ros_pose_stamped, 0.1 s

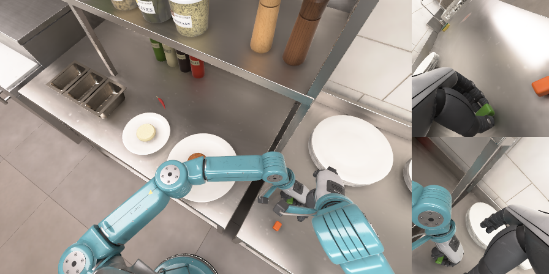R 545 -159 257, 0 0 -100, 100 0 0, 96, tips 15 -12 123, 21 106 124, 4 106 125. L 589 -160 25, 0 0 -100, -23 97 0, 15, tips 15 -33 124, 21 -63 125, 4 -63 125. Camera 325 -33 805, 36 28 -89, 54 -84 -5
right_pose: {position: {x: 0.5447, y: -0.1592, z: 0.2574}, orientation: {x: -0.707, y: -0.707, z: 0.001, w: 0.000}}
right_gripper: {position: 0.0960}
right_thumb: {thumb_x: 0.0150, thumb_y: -0.0119, thumb_z: 0.1231}
right_index: {index_x: 0.0212, index_y: 0.1056, index_z: 0.1243}
right_middle: {middle_x: 0.0040, middle_y: 0.1062, middle_z: 0.1253}
left_pose: {position: {x: 0.5887, y: -0.1600, z: 0.0248}, orientation: {x: -0.115, y: 0.993, z: 0.001, w: 0.000}}
left_gripper: {position: 0.0153}
left_thumb: {thumb_x: 0.0154, thumb_y: -0.0326, thumb_z: 0.1242}
left_index: {index_x: 0.0213, index_y: -0.0630, index_z: 0.1247}
left_middle: {middle_x: 0.0039, middle_y: -0.0627, middle_z: 0.1248}

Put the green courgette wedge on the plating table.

right_pose: {position: {x: 0.5443, y: -0.1591, z: 0.2580}, orientation: {x: -0.707, y: -0.707, z: 0.000, w: 0.000}}
left_pose: {position: {x: 0.5893, y: -0.1606, z: 0.0166}, orientation: {x: -0.114, y: 0.993, z: -0.001, w: 0.003}}
left_gripper: {position: 0.0004}
left_thumb: {thumb_x: 0.0154, thumb_y: -0.0371, thumb_z: 0.1232}
left_index: {index_x: 0.0209, index_y: -0.0605, index_z: 0.1242}
left_middle: {middle_x: 0.0039, middle_y: -0.0607, middle_z: 0.1243}
